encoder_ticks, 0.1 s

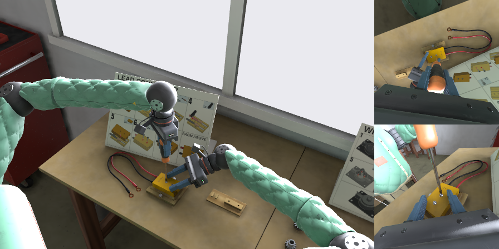R joints -65 113 60 118 164 -64 89, 582 -214 913, -39 83 -40, 91 42 0, 50. L joints 108 10 -79 102 -70 100 -135, 585 -194 1066, 1 -1 -100, 76 65 0, 29. Torso joints 457. Base. Camera -182 -423 1858, 74 15 -65, 21 -98 1
1310,3339,2726,3390,3913,1318,3057,50,3277,2165,1152,3203,1248,3180,512,29,457,0,0,2048

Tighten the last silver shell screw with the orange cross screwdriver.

1310,3340,2724,3391,3909,1319,3058,50,3284,2162,1156,3195,1255,3186,521,20,457,0,0,2048
